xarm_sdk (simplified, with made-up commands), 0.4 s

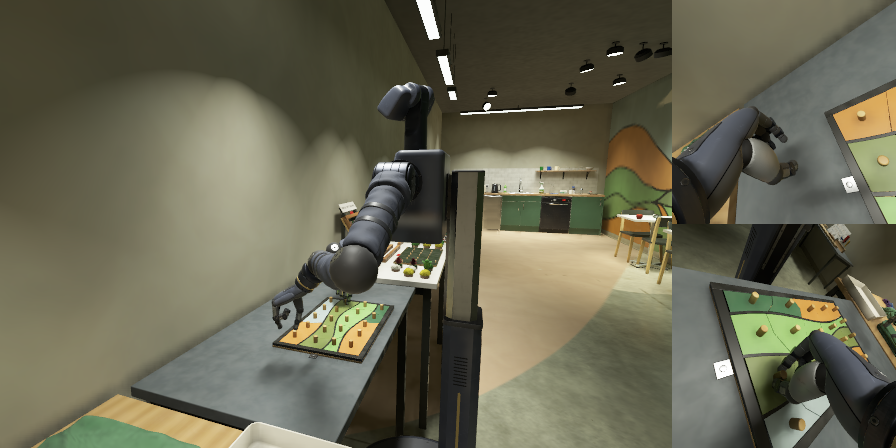R 347 -208 831, 0 0 -100, -67 75 1, 3, tips 15 32 124, 16 57 126, 6 45 65, -10 42 57, -22 41 52. L 367 269 916, 0 0 -100, -98 -17 0, 18, tips 15 -23 125, 15 -70 126, 7 -43 74, -10 -40 66, -22 -39 59. Base. Camera -122 1165 1354, 35 -93 -14, -94 -35 0
right.set_servo_cartesian([346.9, -207.6, 831.1, 179.7, 0.1, -138.3])
right.set_gripper_position(30)
right.move_thumb(15.2, 32.4, 124.4)
right.move_index(15.9, 56.8, 125.7)
right.move_middle(6.2, 44.8, 64.9)
right.move_ring(-10.1, 41.8, 57.2)
right.move_little(-21.8, 41.4, 52.4)
left.set_servo_cartesian([367.2, 268.7, 915.6, -179.9, 0.2, -79.9])
left.set_gripper_position(162)
left.move_thumb(14.8, -23.5, 124.6)
left.move_index(14.8, -70.2, 125.8)
left.move_middle(6.5, -43.5, 73.9)
left.move_ring(-9.8, -40.0, 66.1)
left.move_little(-21.7, -39.0, 59.3)
base.move(0.0, 0.0, 0.0)

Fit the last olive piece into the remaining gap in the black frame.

right.set_servo_cartesian([347.1, -208.0, 835.2, 179.7, 0.0, -138.2])
right.set_gripper_position(80)
right.move_thumb(15.1, 27.8, 124.7)
right.move_index(15.3, 61.5, 126.0)
right.move_middle(6.2, 44.7, 64.7)
right.move_ring(-10.5, 41.4, 57.8)
right.move_little(-21.2, 40.6, 53.2)
left.set_servo_cartesian([367.3, 268.5, 915.6, -179.9, 0.2, -79.9])
left.set_gripper_position(160)
left.move_thumb(15.0, -23.4, 124.7)
left.move_index(14.7, -69.9, 125.8)
left.move_middle(6.5, -43.6, 74.2)
left.move_ring(-9.9, -40.4, 65.6)
left.move_little(-21.5, -39.0, 59.3)
base.move(-0.1, 0.0, 0.0)
